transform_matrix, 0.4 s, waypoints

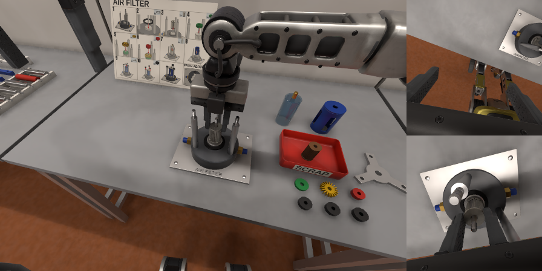R 416 0 114, 0 1 -100, -14 -99 -1, 31. L 331 229 314, 0 0 -100, 0 -100 0, 110. Base. Head 5 50. Camera 117 7 428, 64 6 -77, 9 -100 0
right matrix: 0.990 -0.143 0.003 0.416 -0.143 -0.990 0.005 0.000 0.002 -0.006 -1.000 0.114; gripper: 0.031
left matrix: 1.000 0.000 0.000 0.331 0.000 -1.000 -0.001 0.229 0.000 0.001 -1.000 0.314; gripper: 0.110
base: 0.000 0.000 0.000
head: 0.086 0.873

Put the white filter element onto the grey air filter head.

right matrix: 0.990 -0.143 0.002 0.418 -0.143 -0.990 0.005 0.000 0.001 -0.006 -1.000 0.112; gripper: 0.024
left matrix: 1.000 0.000 -0.001 0.331 0.000 -1.000 -0.001 0.229 -0.001 0.001 -1.000 0.314
head: 0.086 0.871
